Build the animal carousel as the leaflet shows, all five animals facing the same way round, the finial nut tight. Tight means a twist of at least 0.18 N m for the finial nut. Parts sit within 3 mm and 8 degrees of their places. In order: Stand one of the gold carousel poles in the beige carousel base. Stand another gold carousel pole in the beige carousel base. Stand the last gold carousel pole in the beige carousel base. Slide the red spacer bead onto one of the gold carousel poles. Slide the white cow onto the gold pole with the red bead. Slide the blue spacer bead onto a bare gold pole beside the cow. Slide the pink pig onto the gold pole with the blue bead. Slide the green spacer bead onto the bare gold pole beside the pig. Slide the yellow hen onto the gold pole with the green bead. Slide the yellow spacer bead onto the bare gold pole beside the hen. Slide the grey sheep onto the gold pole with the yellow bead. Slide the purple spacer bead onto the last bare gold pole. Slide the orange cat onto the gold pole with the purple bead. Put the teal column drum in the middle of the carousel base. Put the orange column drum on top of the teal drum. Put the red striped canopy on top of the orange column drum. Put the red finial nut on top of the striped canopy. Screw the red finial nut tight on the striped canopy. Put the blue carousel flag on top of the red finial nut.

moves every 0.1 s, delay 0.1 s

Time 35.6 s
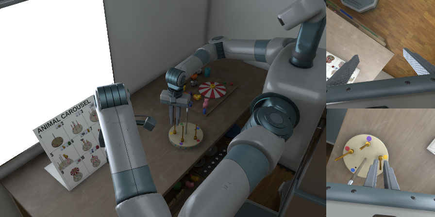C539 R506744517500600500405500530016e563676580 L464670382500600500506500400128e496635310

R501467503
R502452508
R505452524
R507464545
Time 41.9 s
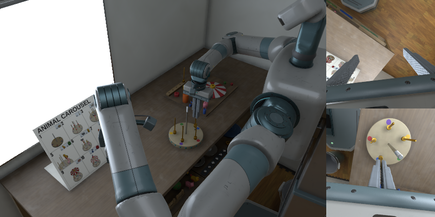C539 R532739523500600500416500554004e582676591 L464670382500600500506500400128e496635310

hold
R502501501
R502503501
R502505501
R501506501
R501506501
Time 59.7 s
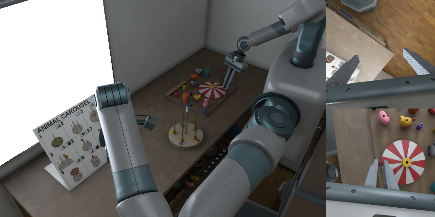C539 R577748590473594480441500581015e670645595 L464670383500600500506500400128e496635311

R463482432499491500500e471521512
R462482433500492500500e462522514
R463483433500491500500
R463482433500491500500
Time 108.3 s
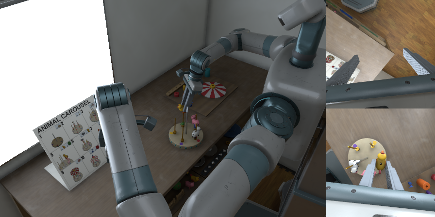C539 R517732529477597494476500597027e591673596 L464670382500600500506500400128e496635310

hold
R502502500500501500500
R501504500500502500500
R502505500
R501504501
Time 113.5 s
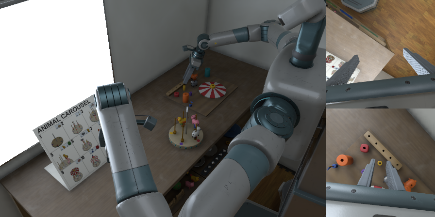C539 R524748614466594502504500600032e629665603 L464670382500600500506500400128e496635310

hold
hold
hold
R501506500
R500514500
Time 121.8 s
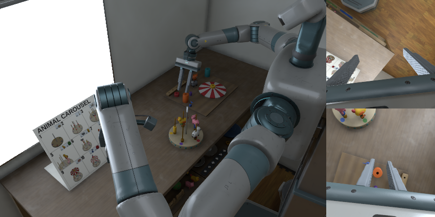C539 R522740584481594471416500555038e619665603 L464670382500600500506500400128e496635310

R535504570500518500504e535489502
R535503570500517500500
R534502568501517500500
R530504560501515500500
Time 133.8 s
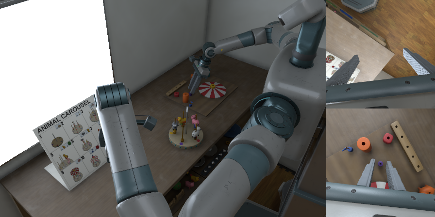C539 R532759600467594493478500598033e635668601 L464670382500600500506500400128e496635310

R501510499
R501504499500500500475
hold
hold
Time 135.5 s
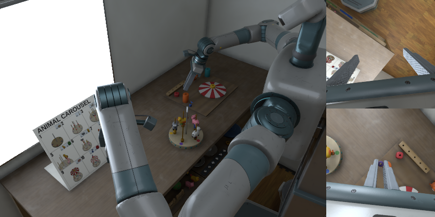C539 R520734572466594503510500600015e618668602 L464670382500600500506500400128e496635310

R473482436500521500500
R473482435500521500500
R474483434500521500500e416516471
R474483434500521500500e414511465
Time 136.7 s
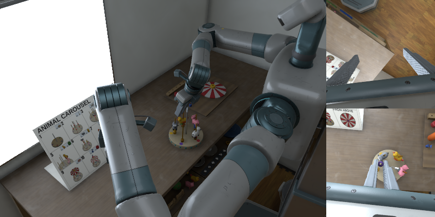C539 R512722505475593526572500570015e544654570 L464670382500600500506500400128e496635311

R508524494499502499500e497513494
R503514499e501509500
hold
R502501500
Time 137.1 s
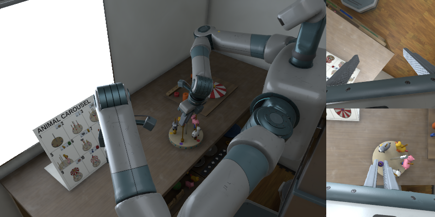C539 R515730503477594525574500568015e544658569 L464670382500600500506500400128e496635311

hold
hold
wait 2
R501499501
hold
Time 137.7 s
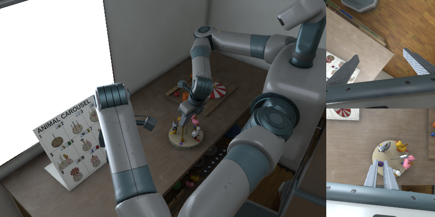C539 R515731503477594525574500568015e544658569 L464670382500600500506500400128e496635310

hold
R501500501
R500501502
R500503502
R500504501
R501505501
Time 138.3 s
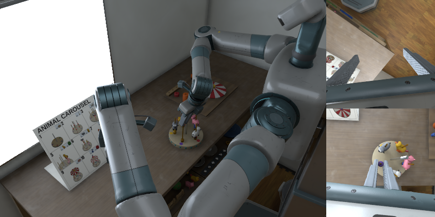C539 R515731503477594525574500568015e544659569 L464670382500600500506500400128e496635310

R502505500
R502505501
R501499500
hold
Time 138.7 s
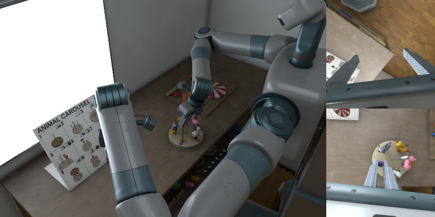C539 R515733503477594526574500568015e544659569 L464670382500600500506500400128e496635310

hold
hold
hold
R502499501
R502499501
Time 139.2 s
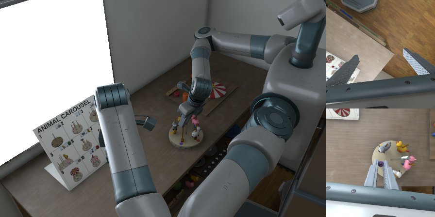C539 R514732503477594525574500568015e544659569 L464670382500600500506500400128e496635310

R502497501
R502495500
R502496499
R502500498
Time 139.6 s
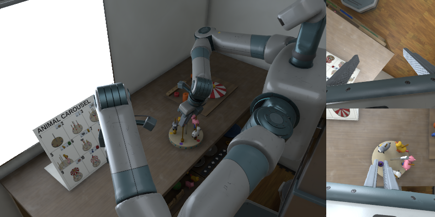C539 R515732504477594525574500568015e544659569 L464670382500600500506500400128e496635310

R502504499
R502505500
R502505500
R501505500
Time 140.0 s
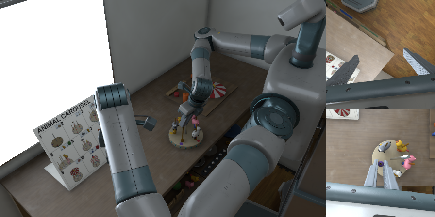C539 R515733503477594525574500568015e544660569 L464670382500600500506500400128e496635310

hold
R501501500
hold
hold
R502508500
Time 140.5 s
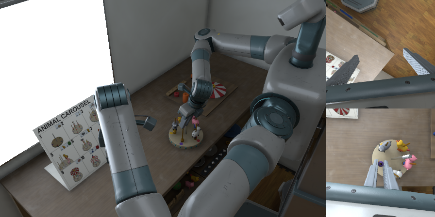C539 R515734503477594525574500568015e544661569 L464670382500600500506500400128e496635310

R501518500
R501528501
R501532501e504519498
R501534500e505520499
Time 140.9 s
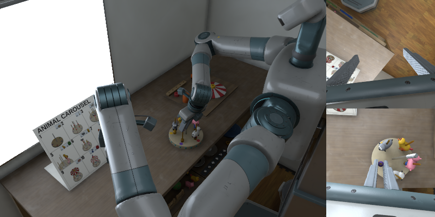C539 R515743503477594526574499568015e546667568 L464670382500600500506500400128e496635310

R502533500e504519497
R502527500
R502520500
R501511501
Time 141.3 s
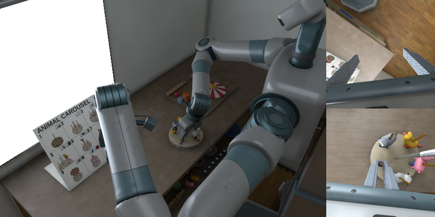C539 R515753503477594526574500568015e547673567 L464670382500600500506500400128e496635311

R501505501500500500515
R501500500500500500512
hold
hold
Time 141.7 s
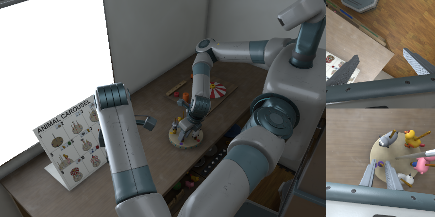C539 R515755503477594526574499568027e547674567 L464670382500600500506500400128e496635311

R501497500
R501489501
R501476501
R501458501e494473505
R502443500e492464505
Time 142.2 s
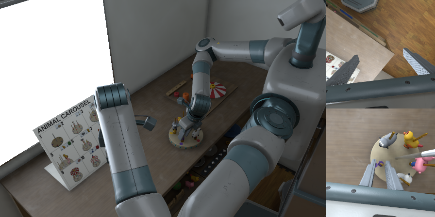C539 R515749503477594526574500568027e546669568 L464670382500600500506500400128e496635311

R502432500e491455505
R502428501e492451504
R503427503e495448506
R504431508e501446509
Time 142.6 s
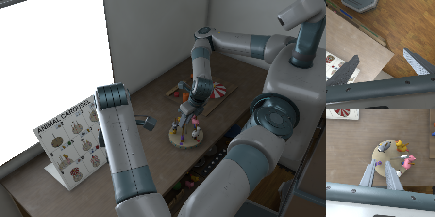C539 R515726503477594525574500568027e544652570 L464670382500600500506500400128e496635310

R507450528e521447525 Le499501500
R509473550500500500500e543459542
R512496566
R514511570500499500500
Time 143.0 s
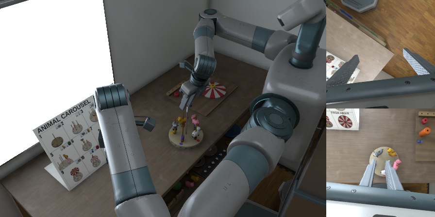C539 R517710515477594525573500568027e556638582 L464671382500600500506500400128e496635311

R514518570
R513520569500499500505e571509539
R513520569
R514521570
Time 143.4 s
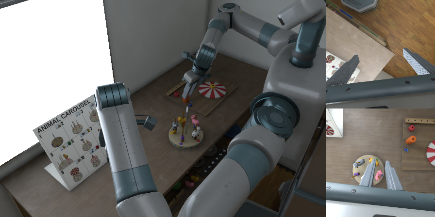C539 R521716540477594524573500569032e582641598 L464670382500600500506500400128e496635310

R515521571501499500500
R514521572e567506517
R514519572e561504511
R514518572500499501505e557501507
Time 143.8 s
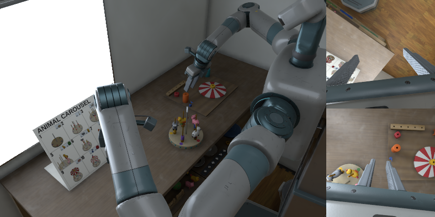C539 R526724566477594525572500569032e607644604 L464670382500600500506500400128e496635310

R515519571
R516520571500499501503
R515520571
R514519571
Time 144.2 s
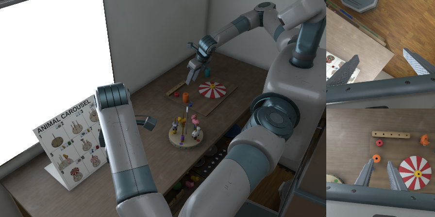C539 R531731591476594524571500570039e625645606 L464670382500600500506500400128e496635310

R513520571e522501499
R513522570501499500504
R512522570
R513522567
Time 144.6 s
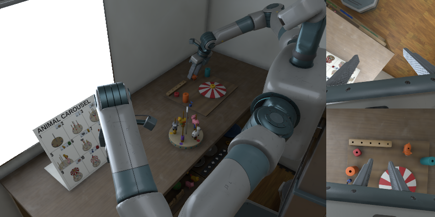C539 R535739617476594524570500571043e631647605 L464670382500600500506500400128e496635310

R511519560
R510516550
R507511537
R505507525
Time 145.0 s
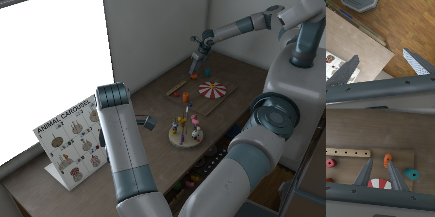C539 R539746639476594524570500571043e631649605 L464670383500600500506500400128e496635310

hold
R501500505
hold
hold
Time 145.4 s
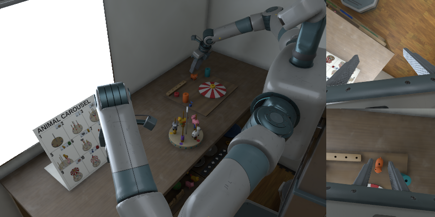C539 R540748643476594524570500571043e631650605 L464670382500600500506500400128e496635310

hold
R500499499500499500500
R501500499500500500500
R500506499500505501500e492500501
R500514498500509501500
R499522498500508500500
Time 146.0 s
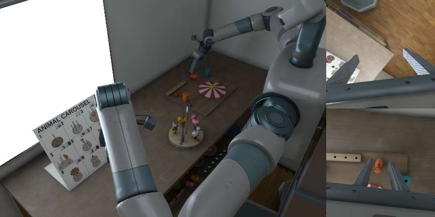C539 R540749643476594525572500569043e629650605 L464670382500600500506500400128e496635310

R500527498
R500524498
R502518499
R501508499
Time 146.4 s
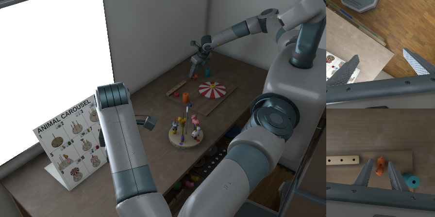C539 R539758643478594526576500565043e626654605 L464670383500600500506500400128e496635311

R501503499500500500473
hold
hold
hold
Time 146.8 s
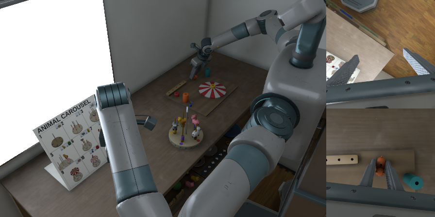C539 R539760643478594526576500565025e625654605 L464670382500600500506500400128e496635311

R500498499
R500490497
R497480491
R491474473500498500500
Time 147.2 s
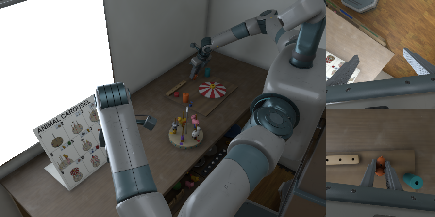C539 R539757642478594526576500565025e626653605 L464670383500600500506500400128e496635311

R483473453500495500500
R478475438500493500500e493490501
R476477432500493500500
R476478430500493500500
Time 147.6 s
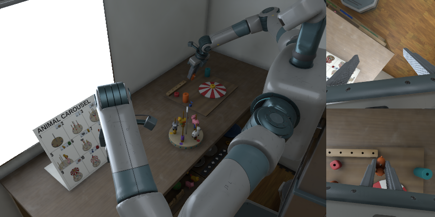C539 R532748622476594525571500570025e626650605 L464670382500600500506500400128e496635310

R477479429499493500500
R477478429499493500500e474496500
R476477429499493500500e467495499
R476479429499492500500e462494498
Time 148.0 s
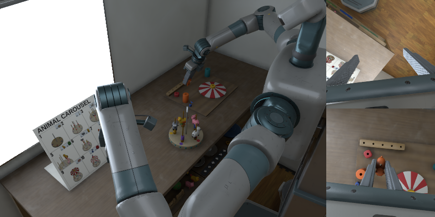C539 R523740597474594523565500576025e617648605 L464670382500600500506500400128e496635310

R476480429500492500500e457497496
R476480429500493500500e453498494
R475478428500493500500e447496491
R475478428499493500500e444494488
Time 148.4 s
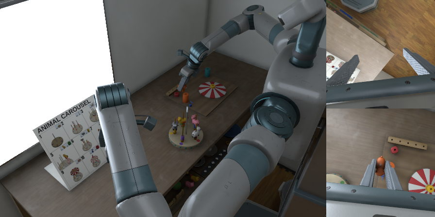C539 R514733571472594520558500582025e601647603 L464670382500600500506500400128e496635310

R476478429499493500500e442495484
R476478430499493500500e440493480
R477478430500493500500e438491476
R480478430500492500500
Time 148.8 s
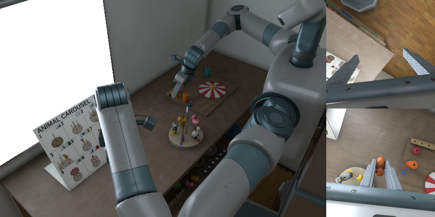C539 R505726546470594517551500586025e580644597 L464670382500600500506500400128e496635310

R485477429500492500500
R499478430499493500500
R514481432499494500500e455492470
R530492437500494500500e461497472
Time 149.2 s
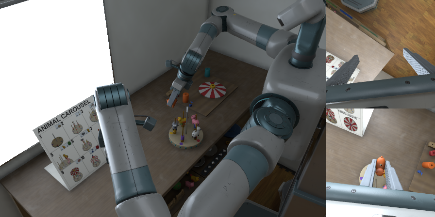C539 R503718520469594515543500590025e561642586 L464670382500600500506500400128e496635310

R537504444500495500500
R531522460
R520534477499498499500
R510536491
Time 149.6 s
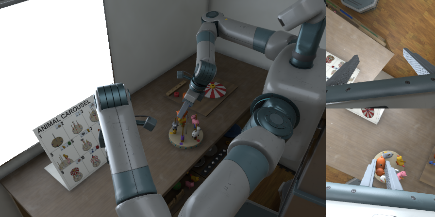C539 R513724504468594514538500592025e551648577 L464670382500600500506500400128e496635311

R504528497e500522497
R502515500e500509498
hold
R502501500
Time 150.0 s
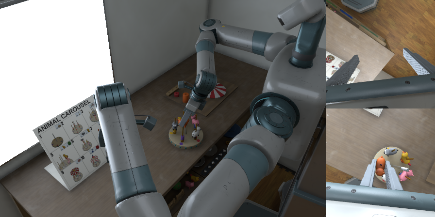C539 R514731503469594513538500593025e550653577 L464670382500600500506500400128e496635310

hold
hold
hold
R501501500
R501503500
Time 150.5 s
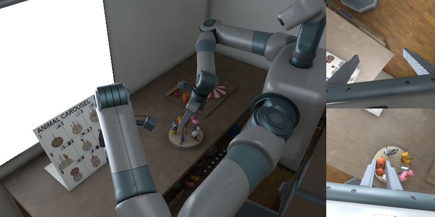C539 R514732503469594513538500593025e551653577 L464670382500600500506500400128e496635310

R501504500
R501505500
R501505500
R502505500
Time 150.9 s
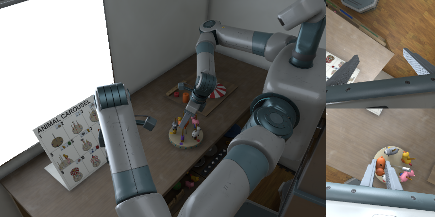C539 R514734503469594513538500593025e551655576 L464670382500600500506500400128e496635310

R502504500
R501504500
R501503501
hold
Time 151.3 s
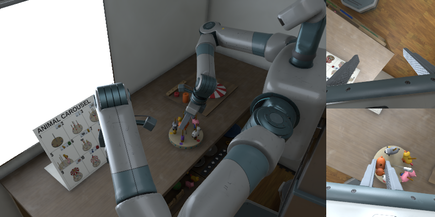C539 R514735503469594513538500593025e551656576 L464670382500600500506500400128e496635310

hold
hold
R501509500
R501519500
R502528501e503519498
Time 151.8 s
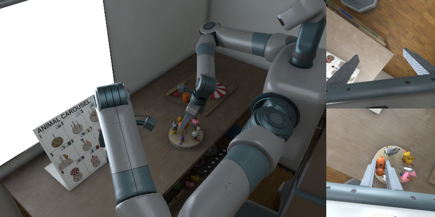C539 R514737503469594513538500593025e551659576 L464670382500600500506500400128e496635310

R502531501e504521498
R502528500e503519497
R502522500e503516497
R502512500
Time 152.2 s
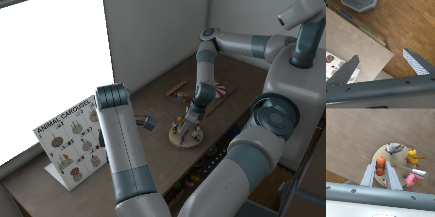C539 R514748503469594513538500593025e552666575 L464670382500600500506500400128e496635310

R502505500500500500514
R502501500500500501512
R501500500
hold
